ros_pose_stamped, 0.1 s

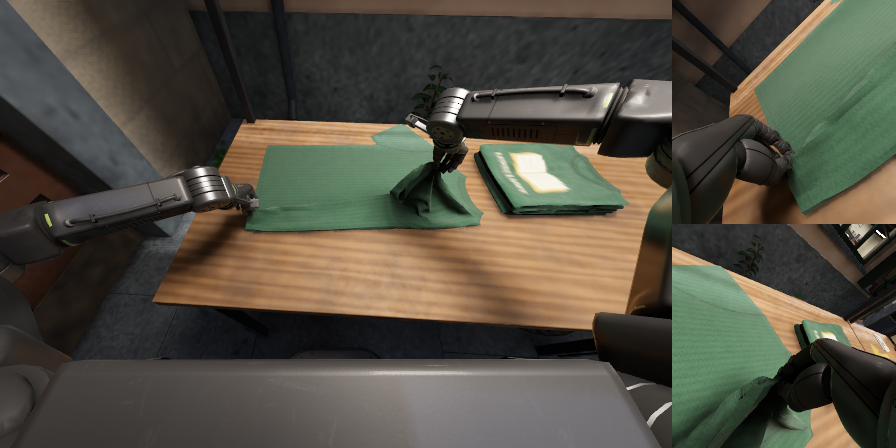R 587 -269 948, -4 4 -100, 66 -75 -6, 0, tips 13 44 100, 19 49 106, 4 47 106, -10 41 102, -24 43 92. L 497 229 872, -5 0 -100, -100 -1 5, 0, tips 14 -44 100, 20 -50 106, 3 -44 104, -10 -40 102, -23 -42 92. Base. Head 0 56. Camera 125 1 1362, 56 0 -83, 0 -100 0
right_pose: {position: {x: 0.5868, y: -0.2686, z: 0.9482}, orientation: {x: -0.934, y: -0.355, z: 0.012, w: 0.025}}
right_gripper: {position: 0.0000}
right_thumb: {thumb_x: 0.0132, thumb_y: 0.0435, thumb_z: 0.0997}
right_index: {index_x: 0.0186, index_y: 0.0492, index_z: 0.1059}
right_middle: {middle_x: 0.0041, middle_y: 0.0473, middle_z: 0.1060}
right_ring: {ring_x: -0.0104, ring_y: 0.0413, ring_z: 0.1021}
right_little: {little_x: -0.0235, little_y: 0.0431, little_z: 0.0921}
left_pose: {position: {x: 0.4966, y: 0.2292, z: 0.8720}, orientation: {x: 0.709, y: -0.704, z: -0.016, w: 0.017}}
left_gripper: {position: 0.0000}
left_thumb: {thumb_x: 0.0140, thumb_y: -0.0444, thumb_z: 0.0999}
left_index: {index_x: 0.0198, index_y: -0.0505, index_z: 0.1065}
left_middle: {middle_x: 0.0025, middle_y: -0.0441, middle_z: 0.1045}
left_ring: {ring_x: -0.0103, ring_y: -0.0399, ring_z: 0.1025}
left_little: {little_x: -0.0230, little_y: -0.0417, little_z: 0.0918}
base: {forward: 0.0000, left: 0.0000, turn_left: 0.000}
head: {pan: -0.001, tilt: 0.978}

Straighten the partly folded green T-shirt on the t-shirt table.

right_pose: {position: {x: 0.6070, y: -0.2680, z: 0.9233}, orientation: {x: -0.940, y: -0.340, z: 0.009, w: 0.027}}
right_gripper: {position: 0.0001}
right_thumb: {thumb_x: 0.0173, thumb_y: 0.0654, thumb_z: 0.0849}
right_index: {index_x: 0.0163, index_y: 0.0265, index_z: 0.0950}
right_middle: {middle_x: 0.0043, middle_y: 0.0360, middle_z: 0.0998}
right_ring: {ring_x: -0.0103, ring_y: 0.0420, ring_z: 0.1021}
right_little: {little_x: -0.0234, little_y: 0.0435, little_z: 0.0921}
left_pose: {position: {x: 0.5029, y: 0.2294, z: 0.8652}, orientation: {x: 0.709, y: -0.704, z: -0.021, w: 0.023}}
left_thumb: {thumb_x: 0.0178, thumb_y: -0.0665, thumb_z: 0.0850}
left_index: {index_x: 0.0161, index_y: -0.0268, index_z: 0.0954}
left_middle: {middle_x: 0.0039, middle_y: -0.0354, middle_z: 0.0997}
left_little: {little_x: -0.0229, little_y: -0.0417, little_z: 0.0918}
base: {forward: -0.0001, left: 0.0000, turn_left: 0.000}
